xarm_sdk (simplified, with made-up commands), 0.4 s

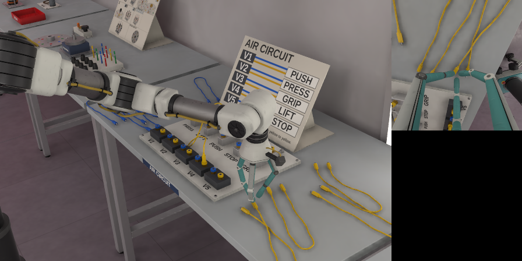R 422 -578 39, 11 9 -99, -63 78 0, 11, tips 0 -13 199, 10 6 199, -10 6 199. Base. Camera -690 -1006 902, 77 41 -48, 43 -90 -7
arm.set_servo_cartesian([422.3, -577.5, 38.8, -180.0, 8.0, -140.8])
arm.set_gripper_position(55)
arm.move_thumb(0.0, -12.6, 198.7)
arm.move_index(10.3, 6.2, 198.8)
arm.move_middle(-9.9, 5.6, 199.0)
base.move(0.0, 0.0, 0.0)

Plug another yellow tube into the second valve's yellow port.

arm.set_servo_cartesian([423.2, -577.4, 3.7, -179.7, 8.0, -141.2])
arm.set_gripper_position(78)
arm.move_thumb(0.0, -14.3, 199.2)
arm.move_index(12.6, 7.6, 199.6)
arm.move_middle(-12.1, 7.2, 199.8)
